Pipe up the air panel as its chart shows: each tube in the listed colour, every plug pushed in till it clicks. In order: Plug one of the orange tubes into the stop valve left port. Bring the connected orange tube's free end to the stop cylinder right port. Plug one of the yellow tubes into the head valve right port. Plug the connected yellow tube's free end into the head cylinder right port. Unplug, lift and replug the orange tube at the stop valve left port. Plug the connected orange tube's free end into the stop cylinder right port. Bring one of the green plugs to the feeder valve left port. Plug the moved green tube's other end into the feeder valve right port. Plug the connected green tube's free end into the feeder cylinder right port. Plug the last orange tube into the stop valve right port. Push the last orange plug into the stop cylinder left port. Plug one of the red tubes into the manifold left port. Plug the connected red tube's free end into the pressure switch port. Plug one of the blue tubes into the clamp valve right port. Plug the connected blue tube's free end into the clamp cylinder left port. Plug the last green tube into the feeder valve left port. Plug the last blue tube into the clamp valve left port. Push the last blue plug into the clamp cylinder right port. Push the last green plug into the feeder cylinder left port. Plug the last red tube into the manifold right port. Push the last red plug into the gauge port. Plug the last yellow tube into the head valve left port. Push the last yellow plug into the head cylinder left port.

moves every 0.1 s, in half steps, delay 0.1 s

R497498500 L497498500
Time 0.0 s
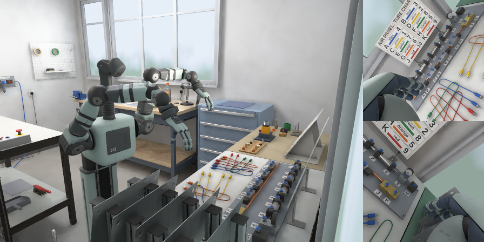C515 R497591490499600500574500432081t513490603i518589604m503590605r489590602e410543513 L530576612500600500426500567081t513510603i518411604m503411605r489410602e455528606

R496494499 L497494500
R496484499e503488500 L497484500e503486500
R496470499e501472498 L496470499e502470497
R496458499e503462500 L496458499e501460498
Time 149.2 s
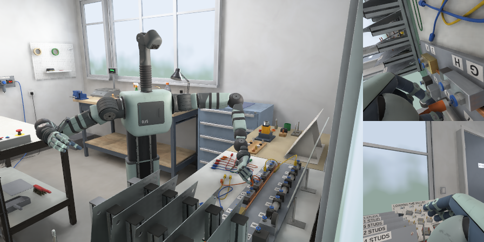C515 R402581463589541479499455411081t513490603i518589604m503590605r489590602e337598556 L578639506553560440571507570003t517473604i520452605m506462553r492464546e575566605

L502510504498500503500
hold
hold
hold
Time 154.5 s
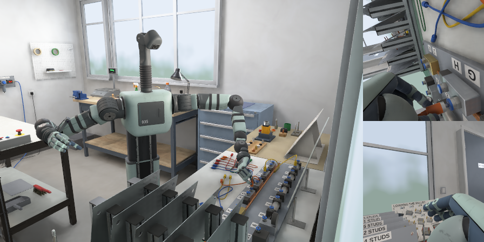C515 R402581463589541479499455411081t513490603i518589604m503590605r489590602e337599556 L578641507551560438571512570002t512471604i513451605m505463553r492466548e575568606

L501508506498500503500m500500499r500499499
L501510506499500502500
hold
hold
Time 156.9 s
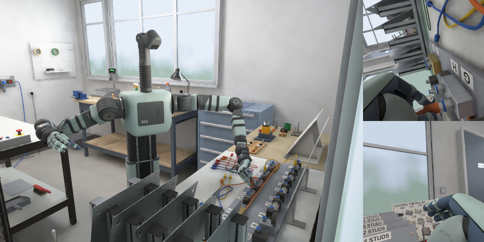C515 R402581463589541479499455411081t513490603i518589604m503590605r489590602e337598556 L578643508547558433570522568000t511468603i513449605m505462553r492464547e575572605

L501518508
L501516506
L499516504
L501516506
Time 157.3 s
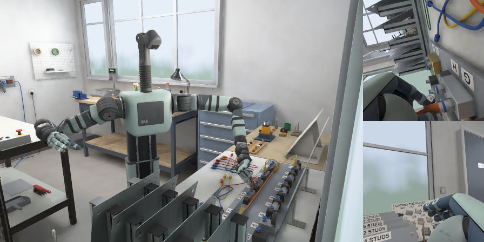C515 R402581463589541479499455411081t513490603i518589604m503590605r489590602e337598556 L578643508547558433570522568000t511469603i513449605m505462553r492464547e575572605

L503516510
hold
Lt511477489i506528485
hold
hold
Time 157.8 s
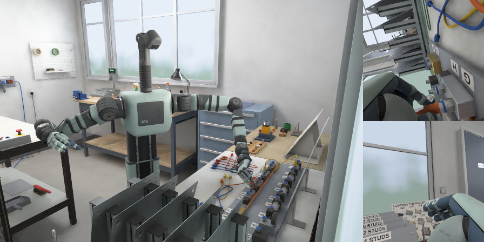C515 R402581463589541479499455411081t513490603i518589604m503590605r489590602e337598556 L578643508547558433570522568000t511469603i513449605m505462553r492464547e575572605

Rm500499500
Ri498500500m500487500r500493501
Ri497500500m500460488r500468497
Ri496500500m501453471r501447475
Ri497500500m502464460r502454458
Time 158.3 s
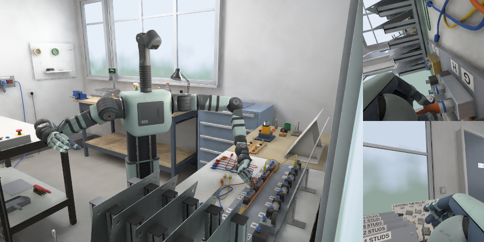C515 R402581463589541479499455411073t513490603i516589604m503562600r489569602e337598556 L578643508547558433570522568000t511469603i513449605m505462553r492464547e575572605

Rm502484469r502477461
Ri499500500r501495479
Rm500499495r501499493
Rr500500495
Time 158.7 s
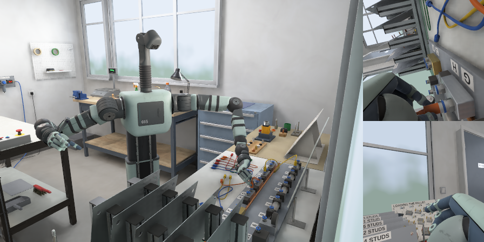C515 R402581463589541479499455411061t513489603i513589604m505536563r492533559e337598556 L578643508547558433570522568000t511469603i513449605m505462553r492464547e575572605

Rt500503501i500497501 L502512507t506488496i503515495
Rt500507501i500494501 L499502504t499500500i500501500
Rt500510501i500491501 L498498503t500501500i500499500
Rt500511500i500490500 L499498502
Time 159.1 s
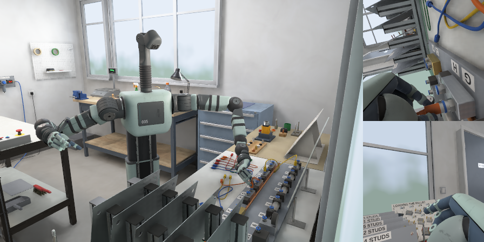C515 R402581462589541479499455411051t513496605i513582605m505537563r492534556e337599556 L578643508547559434570521569003t510470604i513447606m505462553r492464547e575571605

Rt500510500i500490500 L496494505t501500499i500500499
Rt500511500i500489500 L490486513t501501500i500499500
Rt500511500i500489500 L486474522t501505500i500496500
Rt500512500i500489500 L481460531t501509501i499492500m500500502r500501504
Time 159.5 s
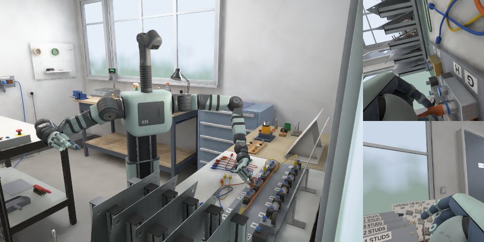C515 R402581462589541479499455411034t513507605i513571605m505537563r492534556e337599556 L577641509547559434570521569004t511471603i513446606m505462553r492464547e575570607

Rt500510500i500495500 L479454531498498506500i500495500m500501506r500502505
Ri500495500 L483456525497496518500t501506501m500501507r500502506
Rt500501500i500496500 L491458516498494526500m500501506
Ri500499500 L496458509497492533500m500500502r500501503
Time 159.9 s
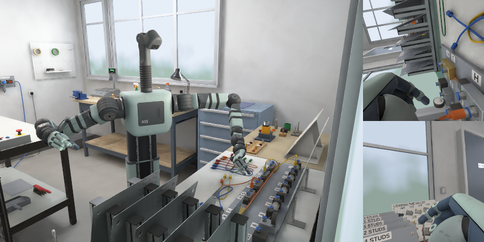C515 R402581463589541479499455411019t513518605i513562605m505536563r492534556e337599556 L573632515543562435566528570015t512480604i513440606m505464559r492466553e575568619

Rt501509498i501491498m500500498r500500499 L500458507496492535500m500500502
Rt500501500i500499500m500500499r500501500 L501458508495492536500t501500500m500500502
Rt500506499i500494499r500500499 L502458511495492536500r500500501
Rt499497501i499503501m500500501r500500501 L502458514496492535500
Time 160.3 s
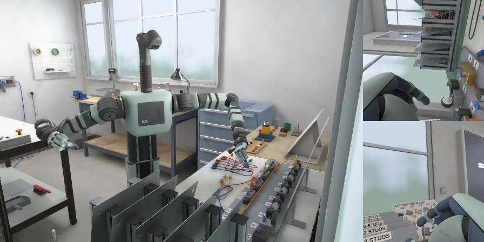C515 R402581463589541479499455411013t513521604i513558605m505536561r492534555e337598556 L572622517528571435549548573016t512481605i513440606m505464561r492466555e573569629

L503460515496492535500
L503462515496490535500
L505462516496490535500
L507462518496492535500
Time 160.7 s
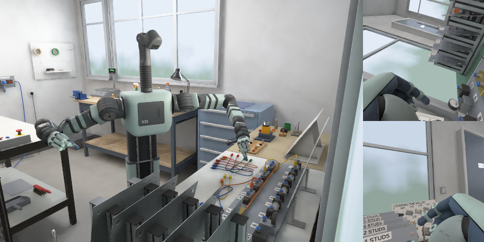C515 R402581463589541479499455411016t512520605i513560605m505536562r492534556e337599556 L572615519515574434532559574016t513481605i513440606m505464562r492466556e571571634

L507464520496492535500
L507464523495492536500
L507464523495492536500e485512529
L507466523496492535500e486510525
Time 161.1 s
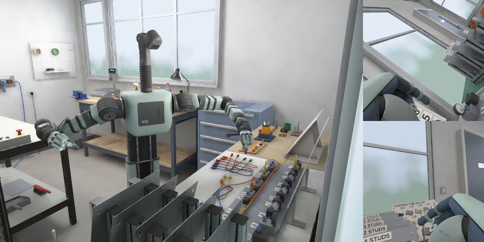C515 R402581463589541479499455411016t512519605i513560605m505536562r492534556e337598556 L574606524496573432507568573016t513481605i513440606m505464562r492466556e567576643

L507468523496492535500
L507466523496490535500
L507466523496490535500
L507466523496492535500
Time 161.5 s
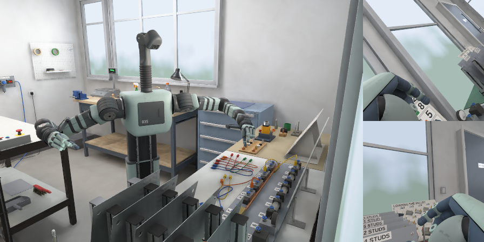C515 R402581463589541479499455411016t512519605i513560605m505536562r492534556e337598556 L575600528484569430486569571016t513481605i513440606m505464562r492466556e564578647

L507468523496492535500
L507468523496492535500
L506466525495492534500
L506468525496492535500
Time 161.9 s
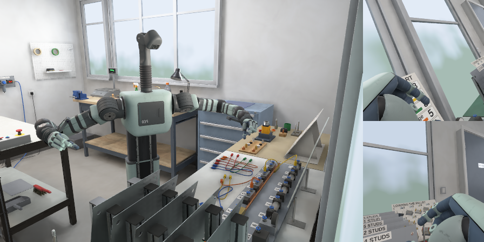C515 R402581463589541479499455411016t512519605i513560605m505536562r492534556e337598556 L576593533471561427464564568016t513481605i513440606m505464562r492466556e561582651

L506468525496490535500
L506466525495490536500
L506466525495492536500
L506468525496492535500
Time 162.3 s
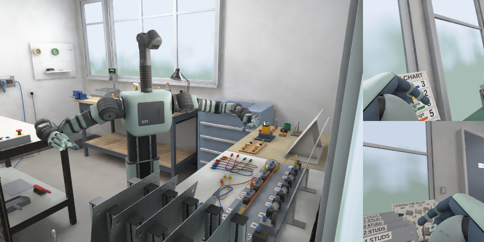C515 R402581463589541479499455411016t512519605i513560605m505536562r492534556e337598556 L577585538461549422443553562016t513481605i513440606m505464562r492466556e557585655

L504476518498494526500
L501488508
L500496503499500502500
hold
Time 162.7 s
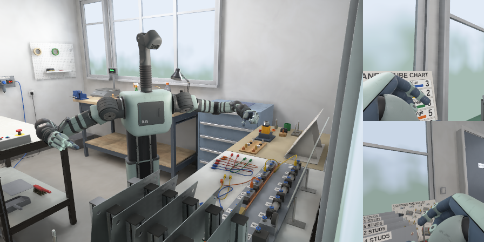C515 R402581463589541479499455411016t512519605i513560605m505536562r492534556e337598556 L578581541456542420434545560016t513481605i513440606m505464562r492466556e555587657

hold
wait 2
R497500500
hold
R499500502
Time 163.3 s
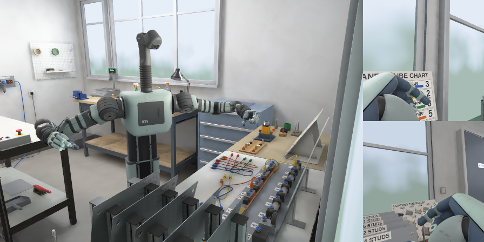C515 R402581462589541479499455411016t512519605i513560605m505536562r492534556e337598556 L578581541456541420434545560016t513481605i513440606m505464562r492466556e555587657

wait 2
B500500503
B500501510
B500503521
B499504533
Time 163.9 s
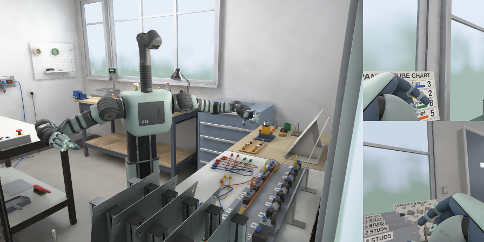C515 R405581462589541481501455411016t512519605i513560605m505536562r492534556e338598554 L579581543458542419433545558016t513481605i513440606m505464562r492466556e554587658

B499505543
B499507552
B499508560
B499508567
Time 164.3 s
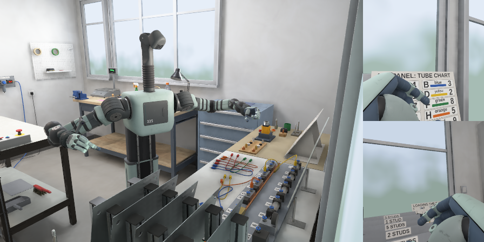C515 R427581459591541493514455412016t512519605i513560605m505536562r492534556e347598543 L589581564470542414425545548016t513481605i513440606m505464562r492466556e549587673

B499509572
B498510576
B498510578
B498509578
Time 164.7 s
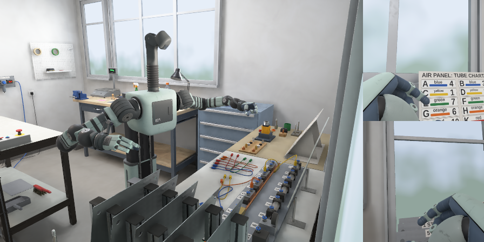C515 R464581461590541514533455417016t512519605i513560605m505536562r492534556e365598525 L597581599490542410416545530016t513481605i513440606m505464562r492466556e534587696

B498509576
B498509573
B499509568
B499508562
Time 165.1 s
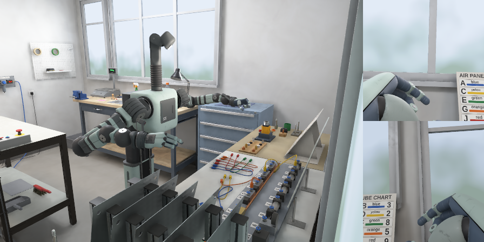C515 R499581472585541534551455427016t512519605i513560605m505536562r492534556e389598511 L598581637511542410412545511016t513481605i513440606m505464562r492466556e514587716

B499507554
B499505545
L496498499 B500504534
B500503524
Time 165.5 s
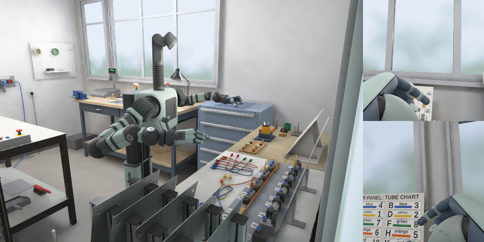C515 R521581483578541546562455436016t512519605i513560605m505536562r492534556e408598505 L593581662524541412411545497016t513481605i513440606m505464562r492466556e497587728

B500502513
hold
hold
hold
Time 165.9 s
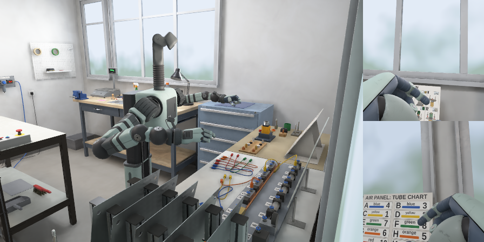C515 R526581486577541549564455438016t512519605i513560605m505536562r492534556e413598504 L592581667527541413411545494016t513481605i513440606m505464562r492466556e492587731

hold
hold
hold
R519512527496494505500
R540530553496488509500
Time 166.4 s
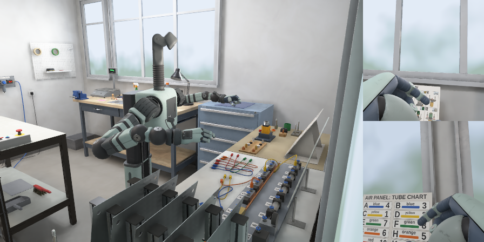C515 R526581486577541549564455438016t512519605i513560605m505536562r492534556e413598504 L592581667527542413411545494016t513481605i513440606m505464562r492466556e492587731

R541546559493488515500
R530560556493488520500
R525568557491488521500
R524572561491486521500
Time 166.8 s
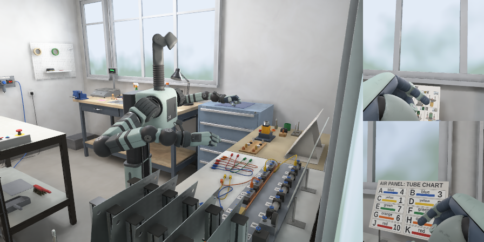C515 R533591498567551553574460446016t512519605i513560605m505536562r492534556e416594500 L592581667527542413411545494016t513481605i513440606m505464562r492466556e492587731

R525574562491486521500e531470473
R528572559493484520500e539462469
R526562552497484518500
R520554546496486515500
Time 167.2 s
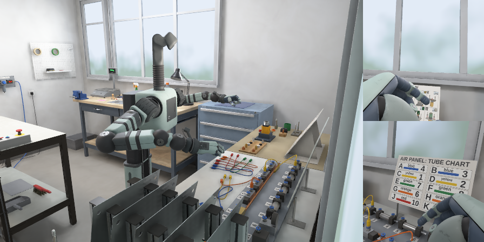C515 R539608511552564557585470457016t512519605i513560605m505536562r492534556e423587494 L592581667527542413411545494016t513481605i513440606m505464562r492466556e492587731

R517552541496488515500
R515550537497488513500e591370469
R515552537499488512500
R517558543500486513500
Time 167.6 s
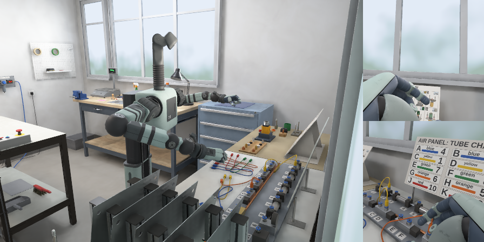C515 R543620520539571559592479466016t512519605i513560605m505536562r492534556e437565487 L592581667527542413411545494016t513481605i513440606m505464562r492466556e492587731

R520568543500482513500
R518580542502478514500
R515584534502480514500
R510578523503482512500
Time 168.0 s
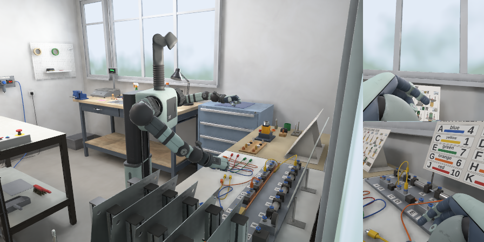C515 R547635529522573564597489479016t512519605i513560605m505536562r492534556e462557486 L592581667527542413411545494016t513481605i513440606m505464562r492466556e492587731

R503562512504486508500
R499544504502490507500
R497520500
hold
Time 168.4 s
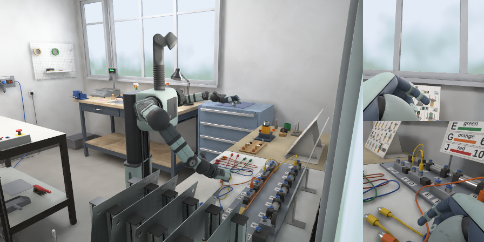C515 R548650533509573568599497489016t512519605i513560605m505536562r492534556e476563489 L592581667527542413411545494016t513481605i513440606m505464562r492466556e491587731

hold
R498500499
Rt500502500
R499502514500502500500t500503500i500497500
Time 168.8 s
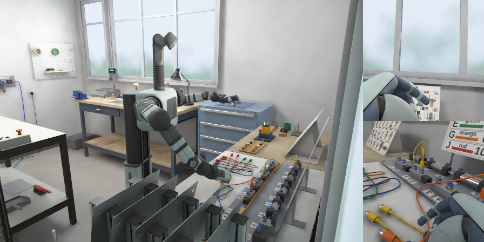C515 R548650532509573568599498490016t512519605i513560605m505536562r492534556e476564489 L592581667527541413411545494016t513481605i513440606m505464562r492466556e491587731

R498508536500508500500t501509498i501493499m500500499r500500499
R498520546500510500500t500501500i500499500m501500500
R498534542501510498500t500503499i500498499m500501500
R499536527501508498500t499497501i499501501m500500501
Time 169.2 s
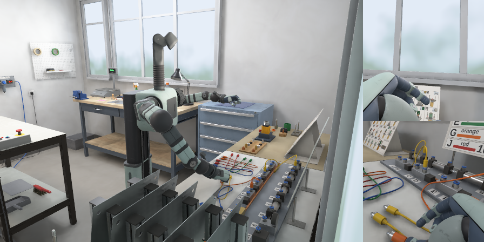C515 R548653539512573567599498485008t513525604i513556605m505536562r492534555e479565490 L592581667527542413411545494016t513481605i513440606m505464562r492466556e491587731

R499526512t500498500
R499514502
Rt500499500
hold
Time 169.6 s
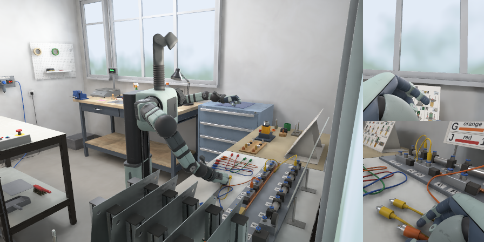C515 R548659542514573567598497482012t514523604i513557606m505536563r492534555e482571491 L592581667527542413411545494016t513481605i513440606m505464562r492466556e491587731

Ri500500499
Ri500498499
R497502500t498503500i500494499
R497506500t498504500i500496500
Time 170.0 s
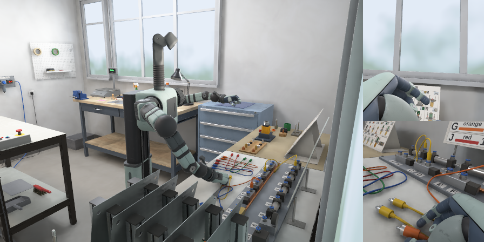C515 R548659542514573567598497482011t514523604i513556605m505536563r492534555e482571491 L592581667527541413411545494016t513481605i513440606m505464562r492466556e491587731

R497508500i500496500
Rt498504500i500496500
Rt497504500
Rt498505500i501495500
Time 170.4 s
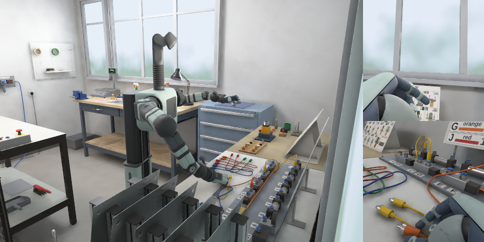C515 R548659542515573567598497482006t515525605i513552605m505536563r492534555e482571491 L591581667527541413411545494016t513481605i513440606m505464562r492466556e492587731

Rt497500500i500495500
Ri501494500
Rt498508498i501494498m500500499
R494508501499500502500t498515495i502488495m500500498r500500498
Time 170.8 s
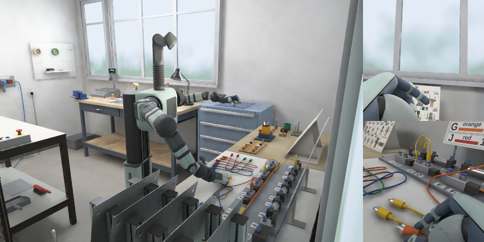C515 R549659542515572567598497482005t515525605i513549606m505536563r492534555e482571491 L592581667527541413411545494016t513481605i513440606m505464562r492466556e492587731

Rt499522493i503483492m500500497
R494506501t499521493i503482492m500500497r500500497
Rm500500497
Rm500500497r500500498
